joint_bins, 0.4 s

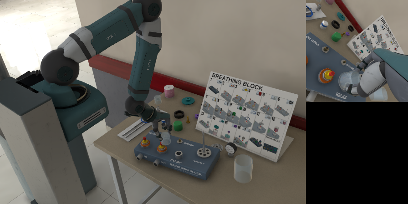R joints 18 65 138 -61 -17, 382 -98 162, -1 -18 -98, 100 -8 0, 22, tips 15 19 124, 15 68 125, 6 45 64. Torso joints 939. Base. Camera -354 -816 996, 58 61 -54, 66 -74 -12

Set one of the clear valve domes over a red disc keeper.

110 131 126 128 129 19 128 128 128 128 128 128 128 128 128 128 128 128 128
